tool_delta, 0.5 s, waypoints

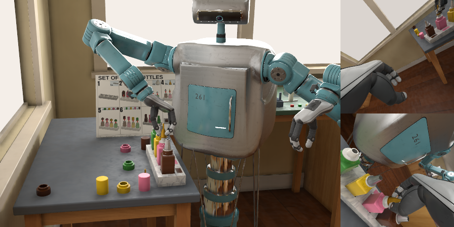R -20 434 1333, 6 94 -34, 99 0 17, 12, tips 16 31 124, 21 60 125, 4 56 125. L 392 390 1088, 0 100 0, 87 0 50, 31, tips 15 -24 124, 21 -70 125, 4 -70 125. Base. Camera 588, 0 26 96, 100 -1 0

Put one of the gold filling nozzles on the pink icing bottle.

R504500512500500500488t501508498i500494499m500496499 L500500500500500500501t500499500i500499500m500500500 B500500500
